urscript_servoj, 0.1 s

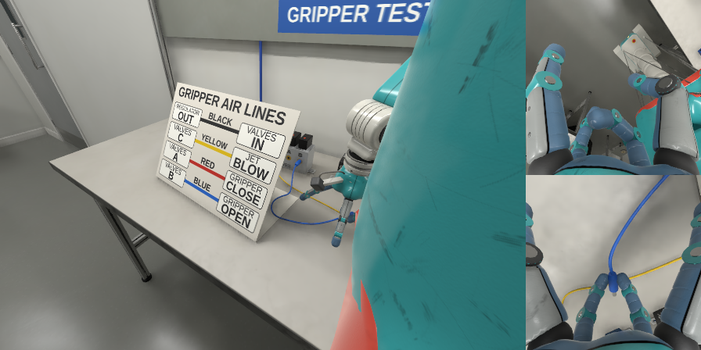R joints -9 90 -51 125 44 -44 136, 156 -458 58, 2 1 -100, 11 -99 -1, 95, tips 0 -95 109, 95 0 109, 0 14 125, -16 0 126. L joints 113 32 -58 73 -69 115 -16, 416 47 603, 0 0 -100, 0 -100 0, 50, tips 0 32 123, 73 0 123, 0 -32 123, 17 0 79. Torso joints 659. Base. Head -57 35. Camera 123 -74 410, 44 -69 -58, -84 -54 0
servoj([-0.1653, 1.5624, -0.8865, 2.1764, 0.7728, -0.7593, 2.3732]) # right
rq_move(63) # right
set_thumb([0.000, -0.095, 0.109]) # right
set_index([0.095, 0.000, 0.109]) # right
set_middle([0.000, 0.014, 0.125]) # right
set_ring([-0.016, 0.000, 0.126]) # right
servoj([1.9699, 0.5518, -1.0119, 1.2690, -1.2053, 2.0021, -0.2855]) # left
rq_move(154) # left
set_thumb([0.000, 0.032, 0.123]) # left
set_index([0.073, 0.000, 0.123]) # left
set_middle([0.000, -0.032, 0.123]) # left
set_ring([0.017, 0.000, 0.079]) # left
set_torso([0.659])
set_base([0.000, 0.000, 0.0000])
set_head([-0.9988, 0.6179])

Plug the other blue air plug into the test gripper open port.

servoj([-0.1184, 1.6265, -0.9153, 2.1496, 0.8673, -0.7196, 2.1734]) # right
rq_move(93) # right
set_thumb([0.000, -0.095, 0.108]) # right
set_index([0.095, 0.000, 0.110]) # right
set_middle([0.000, 0.003, 0.121]) # right
set_ring([-0.003, 0.000, 0.120]) # right
rq_move(155) # left
set_middle([0.000, -0.031, 0.123]) # left
set_base([0.000, 0.000, 0.0006])
